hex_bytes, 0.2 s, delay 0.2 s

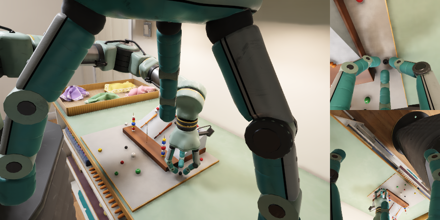R -3 88 115, 0 100 0, -79 0 62, 142, tips 0 -82 147, 71 41 147, -71 41 147. L 78 413 486, 0 100 0, 81 0 -59, 19, tips 0 17 147, 16 -9 147, -15 -9 147. Base. Camera 448, 3 41 91, 100 -7 0

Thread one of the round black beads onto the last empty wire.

8008008008008008000008008008008008008008008008007F57FE838800800869DCB800800800800800800800800800800800800
